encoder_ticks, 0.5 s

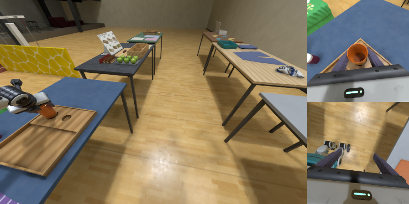R joints 14 119 18 111 -50 108 -152, 285 -390 361, 0 0 -100, 0 -100 0, 128. L joints 62 78 -71 79 50 -55 -118, 542 680 83, 47 48 -74, 72 -69 1, 67. Torso joints 356. Base. Camera 154 6 513, 75 5 -66, 7 -100 0
2211,3400,2256,3306,1480,3275,320,128,2751,2936,1240,2952,2612,1425,703,67,356,0,0,2048

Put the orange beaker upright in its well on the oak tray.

2210,3400,2256,3306,1480,3274,320,128,2728,2927,1231,2944,2597,1449,727,57,356,0,0,2048
